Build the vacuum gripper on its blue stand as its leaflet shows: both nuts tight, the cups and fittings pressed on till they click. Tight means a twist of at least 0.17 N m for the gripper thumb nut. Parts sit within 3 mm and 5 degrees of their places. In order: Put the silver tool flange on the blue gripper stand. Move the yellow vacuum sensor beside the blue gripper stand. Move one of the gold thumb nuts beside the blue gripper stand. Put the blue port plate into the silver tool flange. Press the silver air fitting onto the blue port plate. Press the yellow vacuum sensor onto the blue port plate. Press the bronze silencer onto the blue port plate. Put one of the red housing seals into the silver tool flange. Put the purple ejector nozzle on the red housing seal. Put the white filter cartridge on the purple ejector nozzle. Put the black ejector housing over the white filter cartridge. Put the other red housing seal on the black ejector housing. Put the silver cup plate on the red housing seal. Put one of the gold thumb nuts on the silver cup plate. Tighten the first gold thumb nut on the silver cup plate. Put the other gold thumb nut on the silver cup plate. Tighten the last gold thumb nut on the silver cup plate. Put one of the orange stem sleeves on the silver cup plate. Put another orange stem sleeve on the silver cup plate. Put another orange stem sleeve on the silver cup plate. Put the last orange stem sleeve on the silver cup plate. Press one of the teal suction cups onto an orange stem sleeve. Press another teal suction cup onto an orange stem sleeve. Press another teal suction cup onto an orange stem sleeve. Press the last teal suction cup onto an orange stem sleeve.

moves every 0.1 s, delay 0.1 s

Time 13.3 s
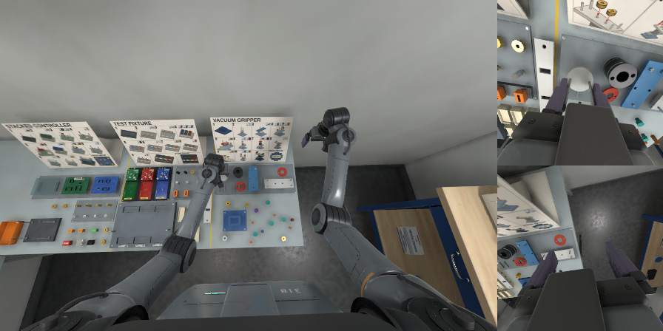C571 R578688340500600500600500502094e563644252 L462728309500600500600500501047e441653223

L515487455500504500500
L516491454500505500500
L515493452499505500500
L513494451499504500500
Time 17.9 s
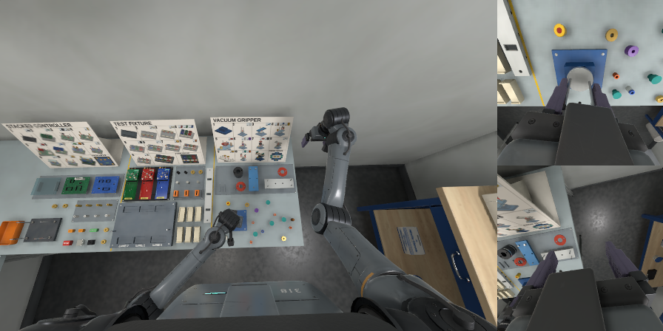C571 R578688340500600500600500502094e563644252 L479728252500600500599500484047e421650186

hold
L500502499
L500497499
L500494500
L499493501
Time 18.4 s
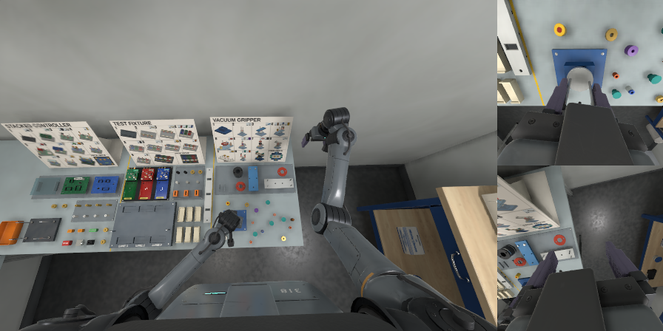C571 R578688340500600500600500502094e563644252 L479726252500600501599500484047e420650187

hold
hold
hold
hold
L501502500500499500500
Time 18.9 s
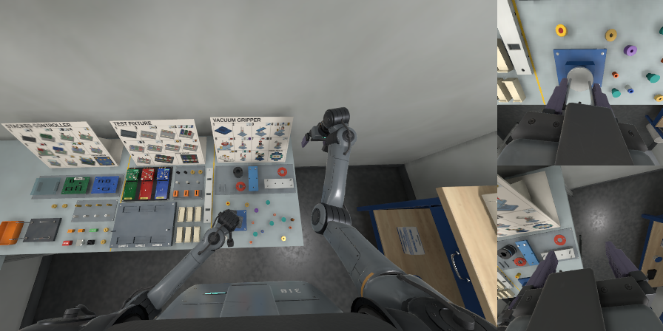C571 R578688340500600500600500502094e563644252 L479726252500600500599500484047e420650187

L501505499500498500500
L501505499
L501504500
L500504501
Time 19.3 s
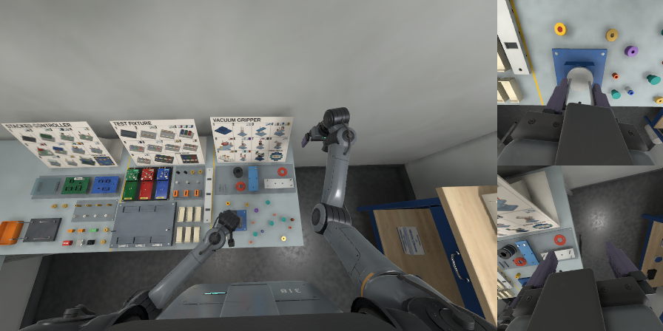C571 R578688340500600500600500502094e563644252 L479728252500600500599500485047e420650187

L500504500
L500506500
L499508500
L499509500
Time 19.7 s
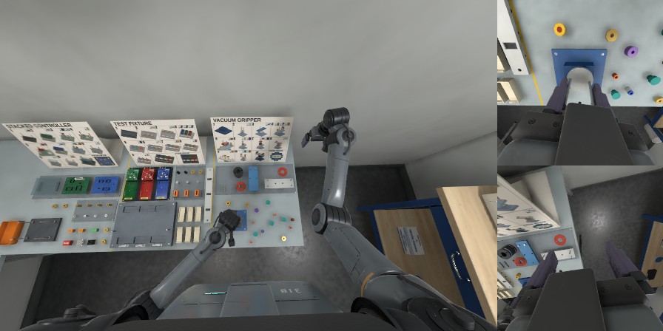C571 R578688340500600500600500502094e563644252 L479728252500600500599500485047e421650186

hold
hold
L500503500
L500498500
L499496500
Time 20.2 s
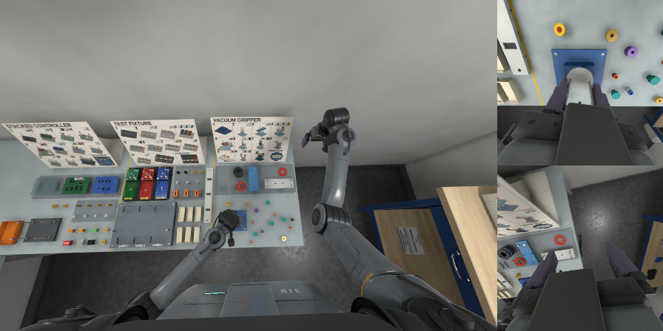C571 R578688340500600500600500502094e563644252 L480728252500600500599500485047e420651187

L499494500
hold
L500499500
hold
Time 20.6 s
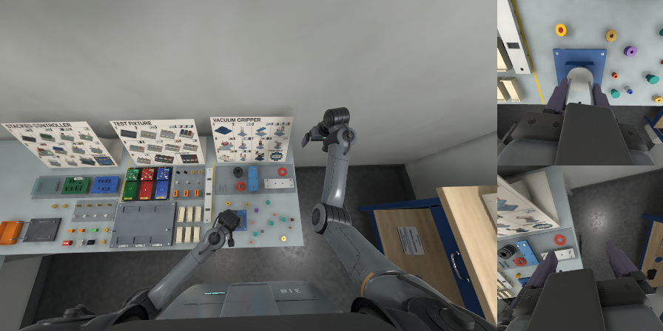C571 R578688340500600500600500502094e563644252 L479726252500600500599500486047e420650187

hold
hold
L500501501500499500500
L499503502
L499504501500499500500
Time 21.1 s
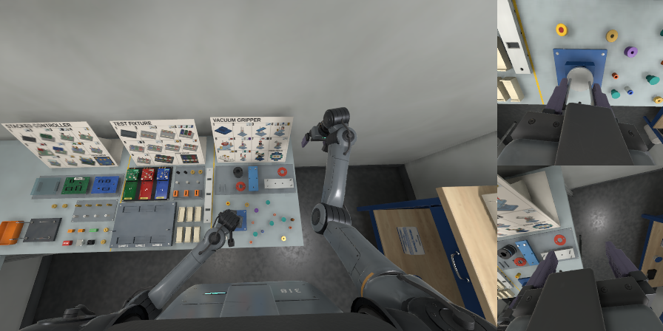C571 R578688340500600500600500502094e563644252 L479727252500600500599500486047e420650187

L500504500
L500504500
L500504500
L500506500
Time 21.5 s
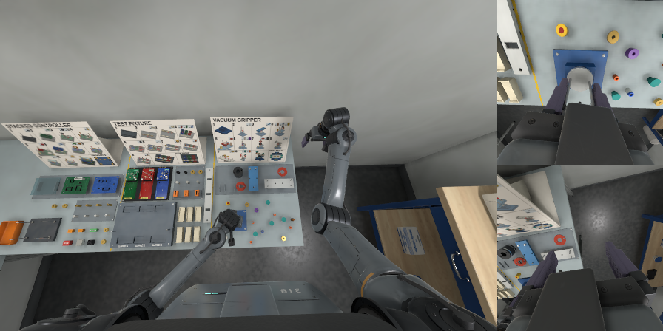C571 R578688340500600500600500502094e563644252 L479728252499600500599501487047e421650187

L500507500
L500508500
hold
hold
L499503500
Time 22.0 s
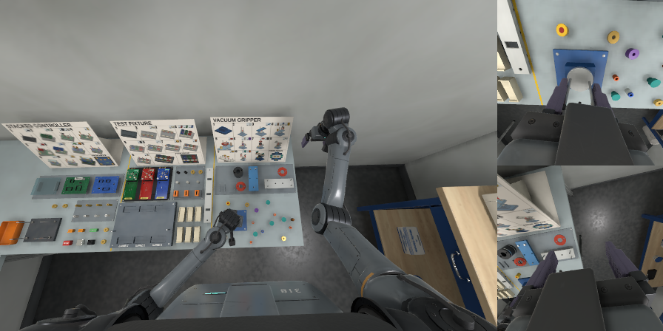C571 R578688340500600500600500502094e563644252 L479728252499600500599501488047e421651187

L499498500
L499495500
L499494501
L500496501
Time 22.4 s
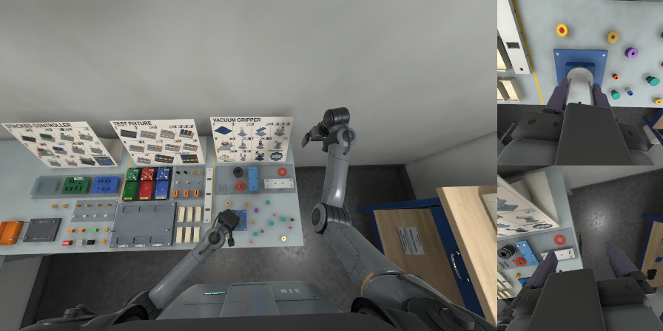C571 R578688340500600500600500502094e563644252 L479727252500600500599500487047e420650187

hold
hold
L500500500
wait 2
L500502499500499500500
L499503498500498500500
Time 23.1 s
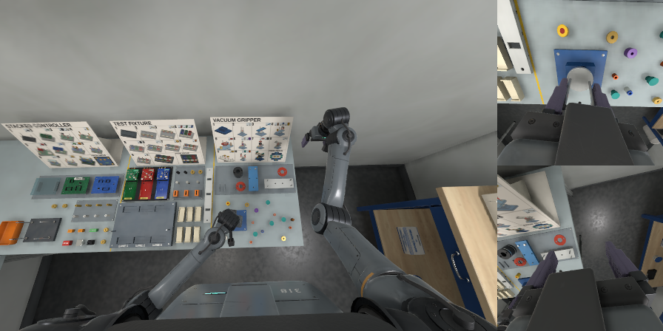C571 R578688340500600500600500502094e563644252 L479727252500600500599500488047e420650187

L499503499
L499504500
L500504500
L500504499
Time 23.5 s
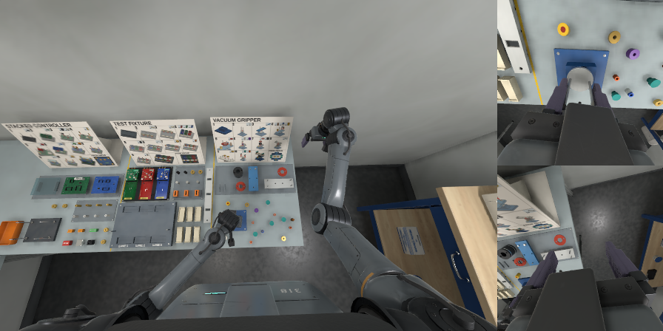C571 R578688340500600500600500502094e563644252 L478728252500600500599500489047e421650186

L500506499
L500508499
hold
hold
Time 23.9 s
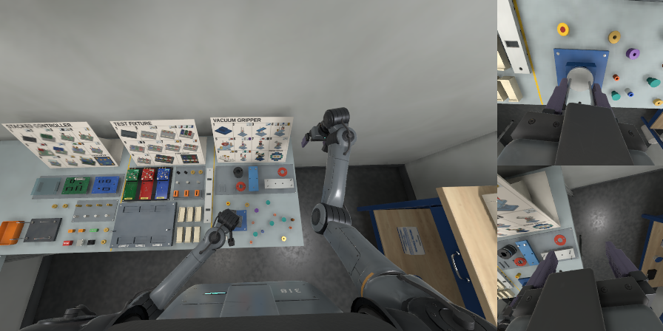C571 R578688340500600500600500502094e563644252 L479728252500600499599500489047e422650186

L501503498
L501498498
L501495499
L500494501
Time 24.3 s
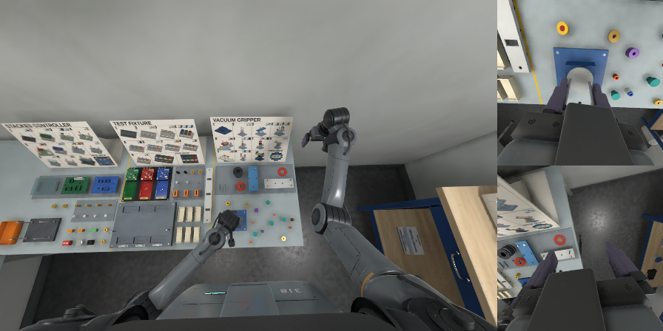C571 R578688340500600500600500502094e563644252 L479727252500600500599500489047e420650187

hold
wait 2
L500500500
hold
L501502500500499500500
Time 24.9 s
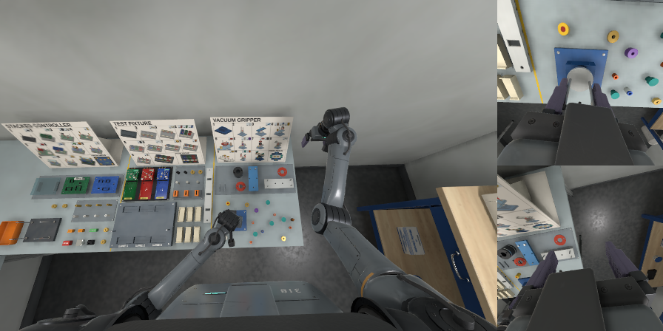C571 R578688340500600500600500502094e563644252 L479727252500600500599500489047e420650186

L501503500500498500500
L501503501
L500504501
L499504500
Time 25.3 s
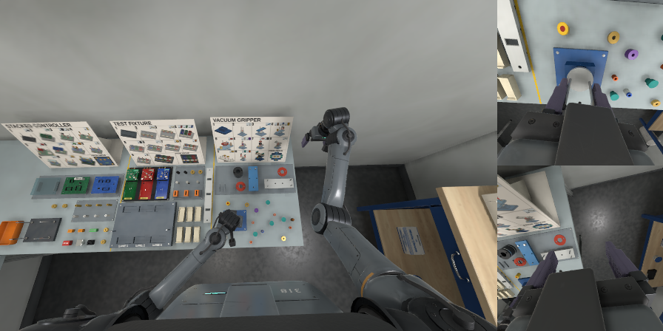C571 R578688340500600500600500502094e563644252 L479728252500600500600500490047e421650187

L500504499
L500506499
L500507499
L500508499
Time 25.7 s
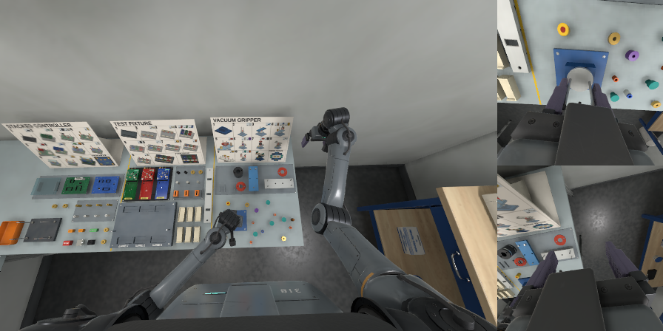C571 R578688340500600500600500502094e563644252 L479728252500600500600500491047e421650187

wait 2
L500502499
L500497499
L500494499
L500494500
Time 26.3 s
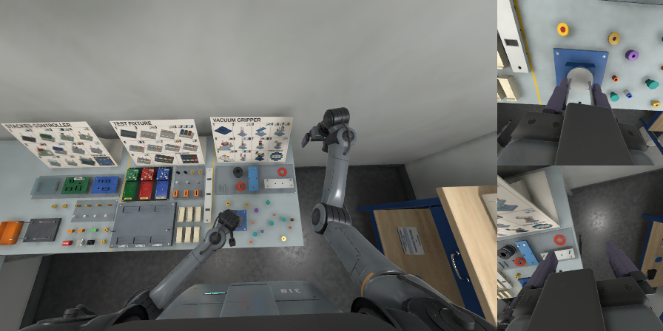C571 R578688340500600500600500502094e563644252 L479727252500600500600500490047e420650187

L500497500
hold
hold
L500502501500498500500
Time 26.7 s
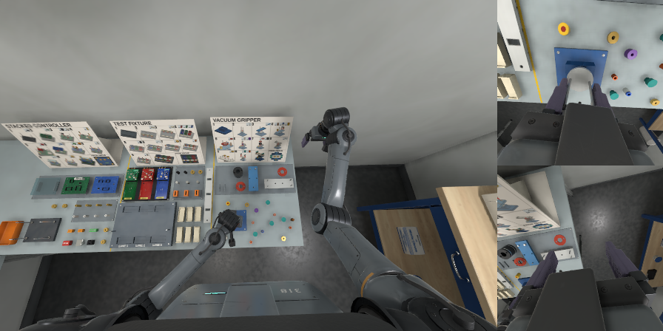C571 R578688340500600500600500502094e563644252 L479726252500600500600500490047e420650187

L499503501500496500500
L500503501
L500504501
L500504501
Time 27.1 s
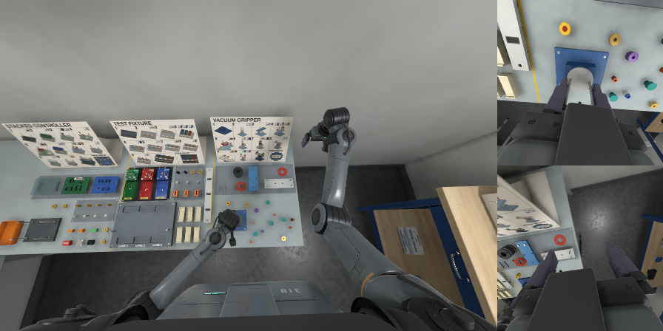C571 R578688340500600500600500502094e563644252 L479728252500600500600500494047e421650187

L500503500
L500505500
L500507500
hold
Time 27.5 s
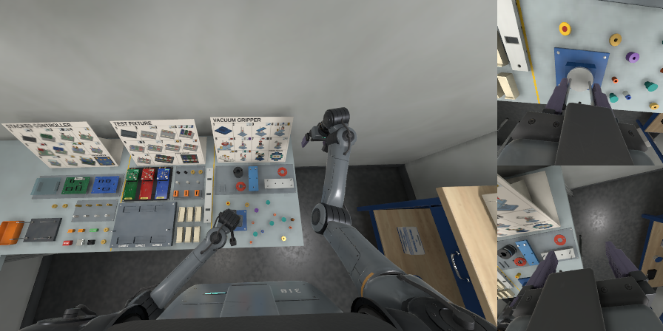C571 R578688340500600500600500502094e563644252 L479729252500600500600500494047e421650187

hold
L499504500
L500500500
L500496499
L500493499500500500500
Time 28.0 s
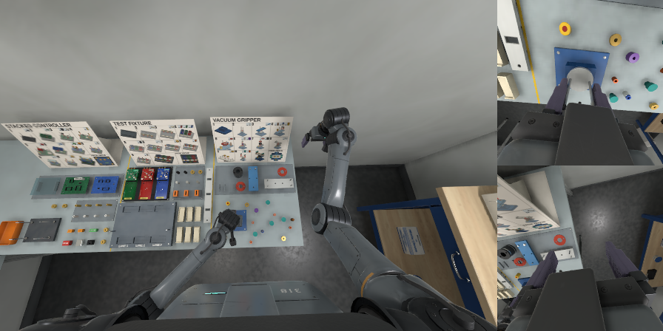C571 R578688340500600500600500502094e563644252 L479728252500600500600500494047e421650187

L500494499500496500500
L500498499500492500500
hold
hold
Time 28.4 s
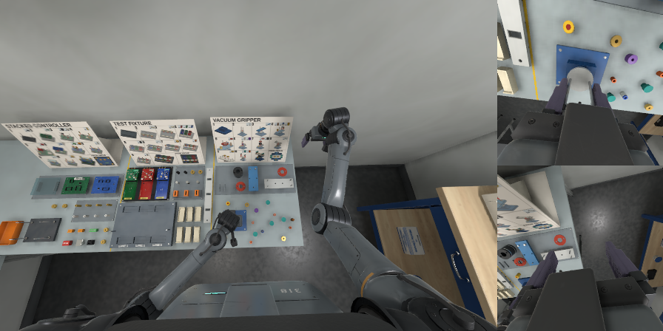C571 R578688340500600500600500502094e563644252 L479727251500600500600500501047e421650186

hold
L500501501500499500500
L500503502
L500504502
L500504501
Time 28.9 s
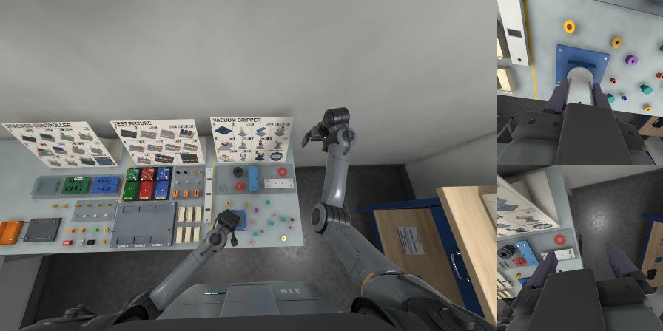C571 R578688340500600500600500502094e563644252 L479727252500600500600500502047e421650186

L500503500
L500503499
L500504499
L501505499
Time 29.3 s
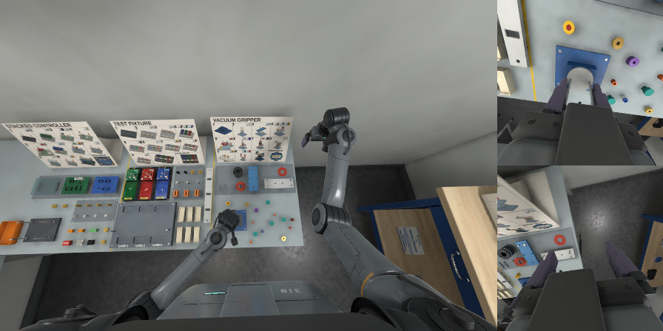C571 R578688340500600500600500502094e563644252 L479729252500600500600500502047e422650186

hold
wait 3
L500501500500500500515
L500501500500500500513
hold
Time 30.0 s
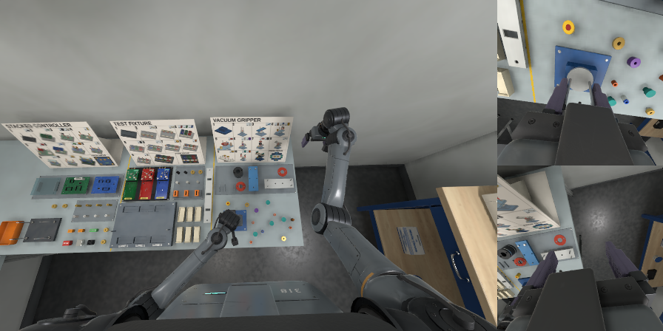C571 R578688340500600500600500502094e563644252 L479730252499600500600501502047e422651187

hold
hold
L500500500
L500496500
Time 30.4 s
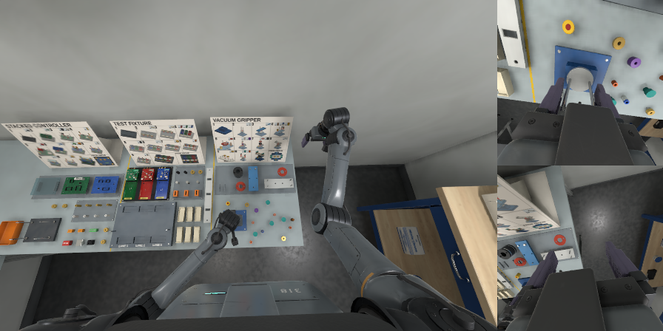C571 R578688340500600500600500502094e563644252 L479730252499600500600501502060e422651187

L499489501
L499483501
L500477501
L501471501
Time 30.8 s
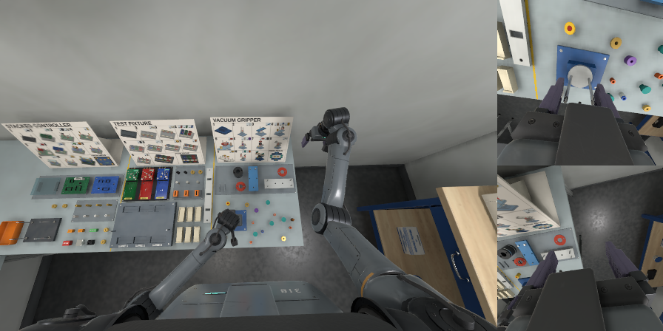C571 R578688340500600500600500502094e563644252 L479723252499600500600501502060e420650187

L501464501500501500500
L499467502500503500500
L496478508500505500500
L492495517500509500477
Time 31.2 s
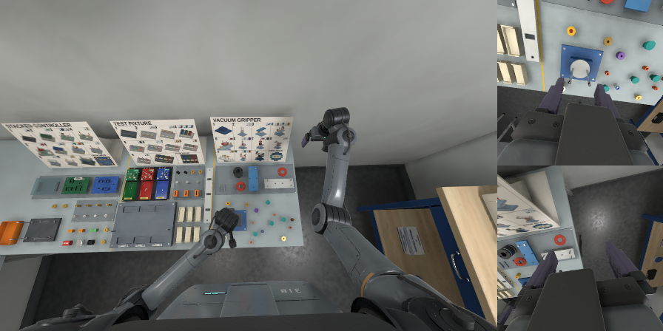C571 R578688340500600500600500502094e563644252 L478710254500600501600500498060e416650188

L489511526499512500500
L487524530499515500500
L487532530500516500500
L488535527501516500500
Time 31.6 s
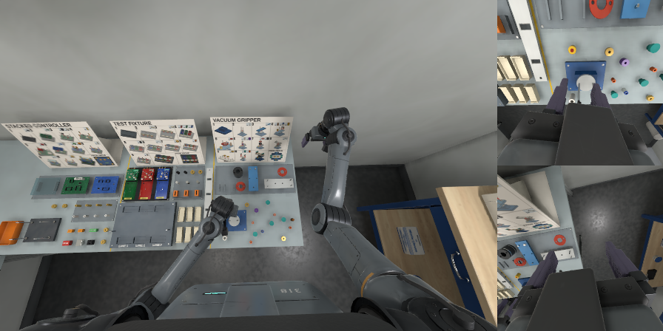C571 R578688340500600500600500502094e563644252 L472721268500600500596500473037e427652189

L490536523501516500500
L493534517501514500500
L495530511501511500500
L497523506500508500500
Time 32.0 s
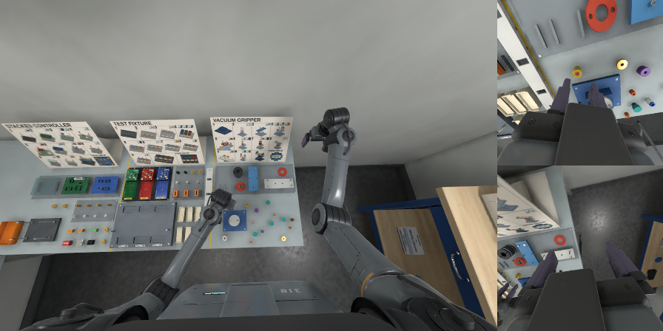C571 R578688340500600500600500502094e563644252 L470734274500600500590500456037e431654196

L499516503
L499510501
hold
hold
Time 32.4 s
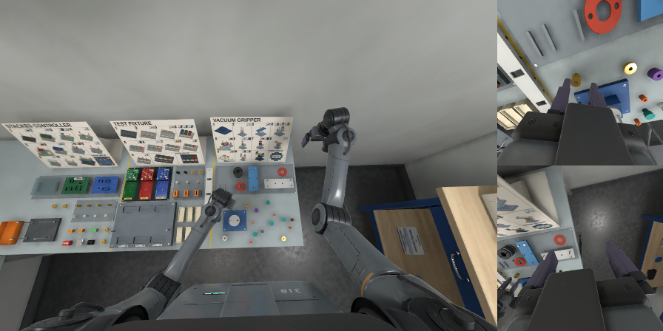C571 R578688340500600500600500502094e563644252 L469739275500600500588500453037e432654198

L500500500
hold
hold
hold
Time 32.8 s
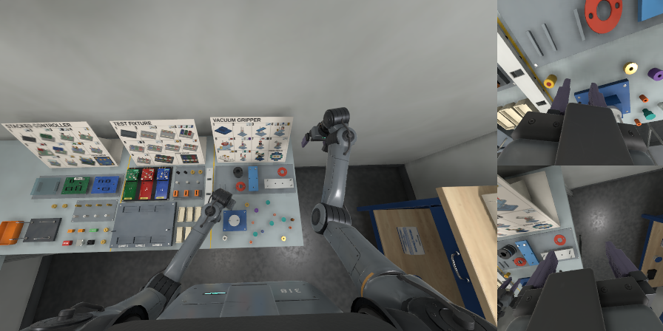C571 R578688340500600500600500502094e563644252 L469739275500600500588500453037e432654198

L495497501500494500494
L489494503500488500500
L485493503500484500500
L484495503500483500504
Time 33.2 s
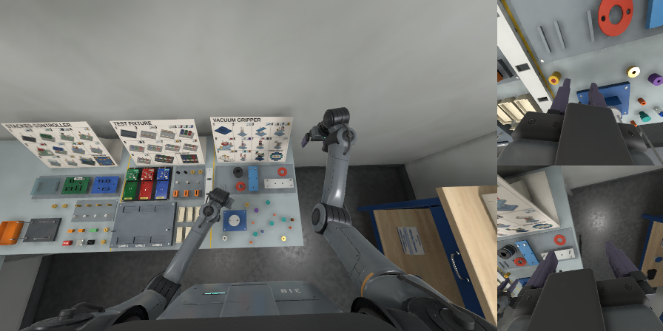C571 R578688340500600500600500502094e563644252 L465737276500600500595500468037e433654196

L483497504500483500500
L482498506500483500500
L482500505500483500500
L484503504500484501500
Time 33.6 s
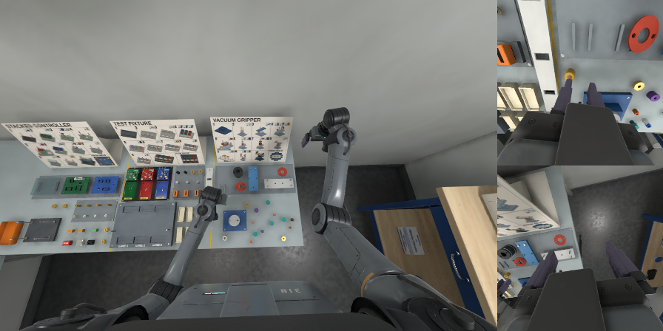C571 R578688340500600500600500502094e563644252 L456736278500600500600500497031e435654194

L490508502500489501500
L496510501
L499507500
hold
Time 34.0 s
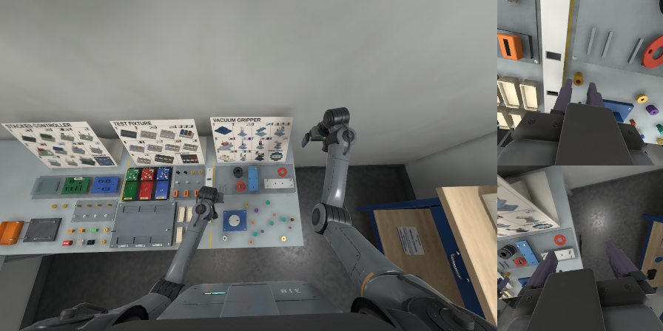C571 R578688340500600500600500502094e563644252 L454740278500600500600500503031e436654195

hold
hold
L498500501
L496500501
L497500501
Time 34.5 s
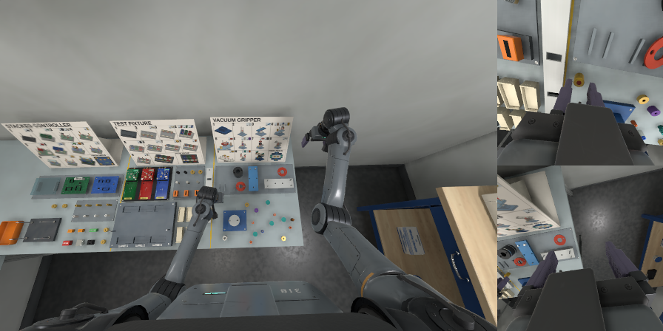C571 R578688340500600500600500502094e563644252 L453739279500600500600500503031e436654195

hold
hold
L500508500
L500516500
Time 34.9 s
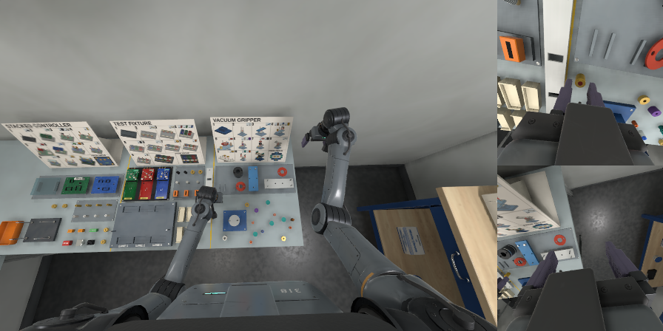C571 R578688340500600500600500502094e563644252 L453741279500600500600500503031e436654196

L501517500
L501513500
L501507500
hold
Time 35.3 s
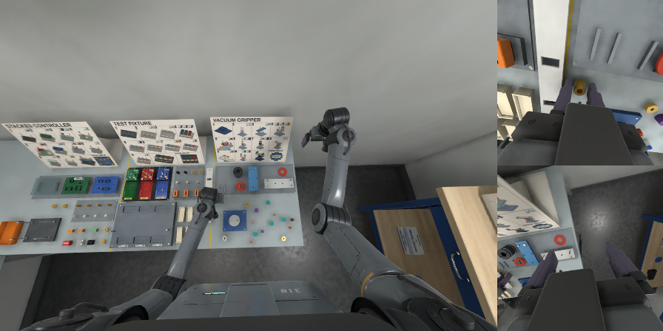C571 R578688340500600500600500502094e563644252 L453747279500600500600500503031e437654198

hold
L500500500501500500479
hold
hold
hold
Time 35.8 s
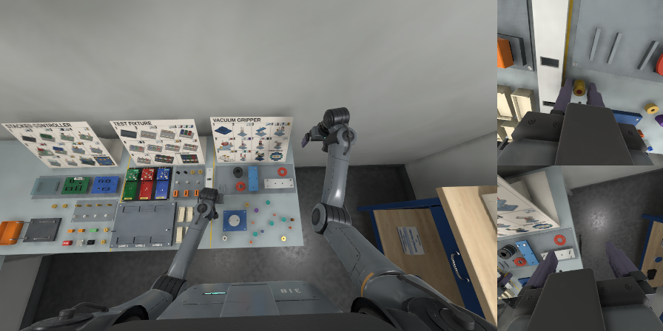C571 R578688340500600500600500502094e563644252 L454747279500600501600500503030e437654198

hold
hold
hold
hold
L500496500
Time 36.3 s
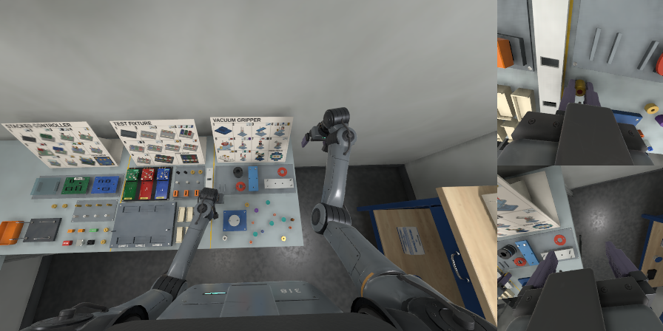C571 R578688340500600500600500502094e563644252 L454747279500600501600500503020e437654198

L501492500
L503488499499503500500
L505487497499506500500
L510491494500511500500
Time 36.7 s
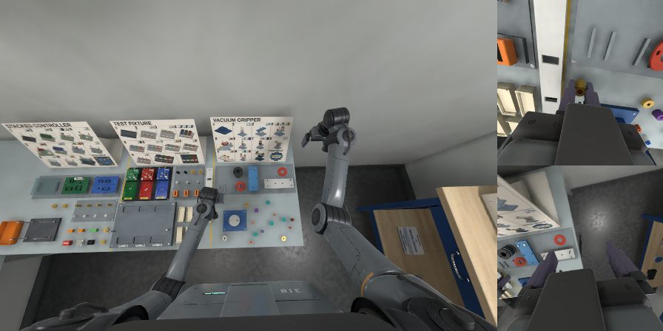C571 R578688340500600500600500502094e563644252 L455742278500600500600500499020e436654196

L514496491500515500500
L513502492500514500500
L510508494500510500500
L505510497500506499500
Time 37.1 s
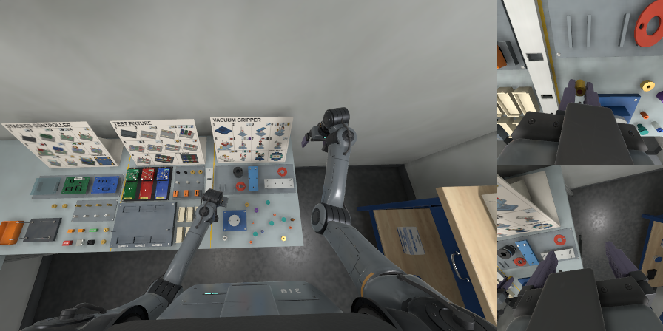C571 R578688340500600500600500502094e563644252 L460743275499600500598501479020e433654195

L501509500500502499500
L499506501
L500504500
L500504500
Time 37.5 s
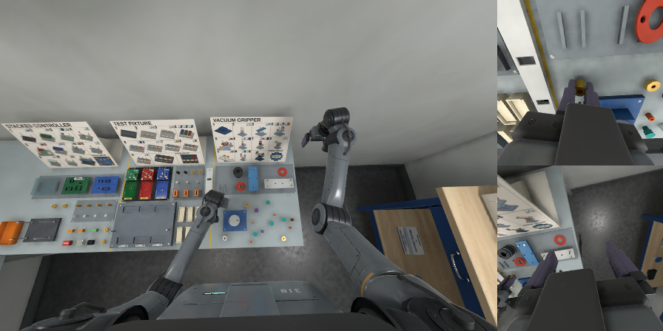C571 R578688340500600500600500502094e563644252 L460746275500600500597500478020e434654196

L500504500
hold
L500500500
hold
hold
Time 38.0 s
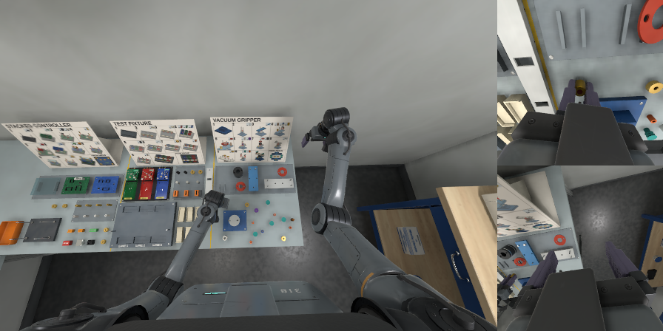C571 R578688340500600500600500502094e563644252 L460747275500600500597500478020e434654197

L500500500500500500514
hold
hold
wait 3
L500496500
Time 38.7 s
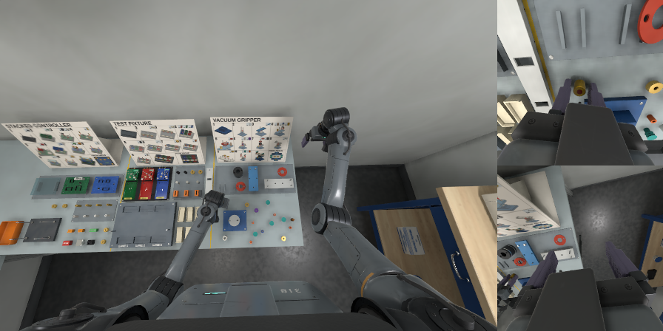C571 R578688340500600500600500502094e563644252 L460747275500600500597500478034e434654197

L499488500
L501483499
L505480499
L517482500500500500505
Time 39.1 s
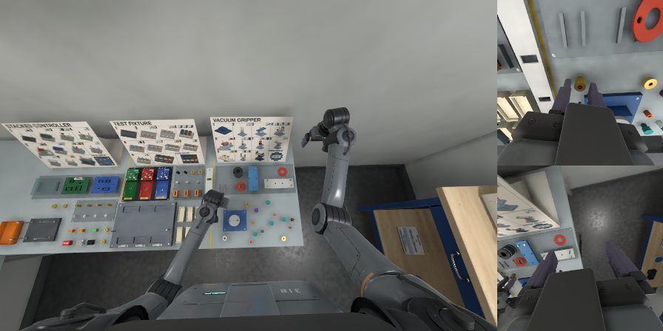C571 R578688340500600500600500502094e563644252 L461740275500600501597500478034e433653194

L532488500
L542494499
L547497497
L546500496
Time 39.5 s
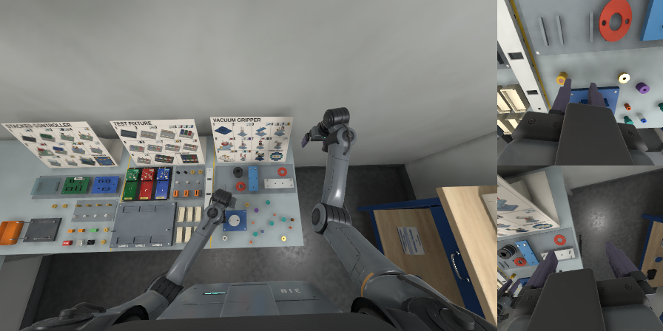C571 R578688340500600500600500502094e563644252 L476736274500600501597500478034e435654199

L543504497
L536508499500500500500
L526510500
L516511500
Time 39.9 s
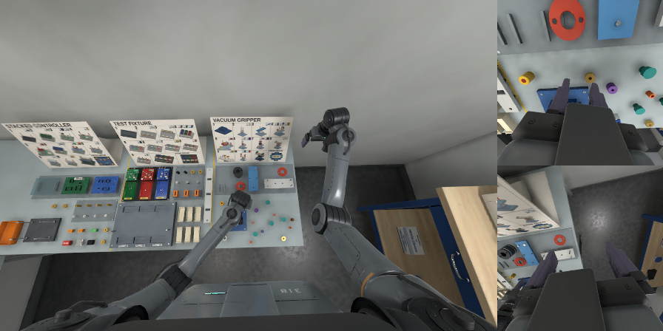C571 R578688340500600500600500502094e563644252 L493739273500600501597500478039e441655206

L506511500
L501508500
hold
L500501500
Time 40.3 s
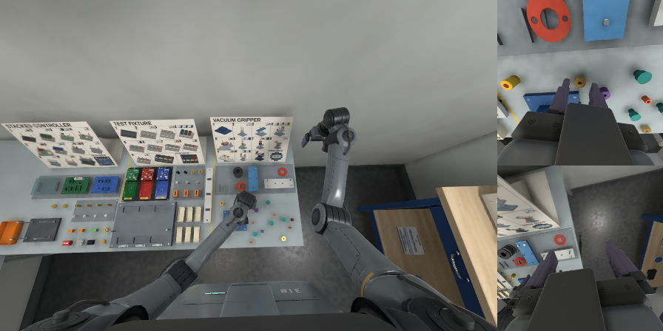C571 R578688340500600500600500502094e563644252 L496743273500600501597500478039e444654207

hold
hold
L500506500
L500512500
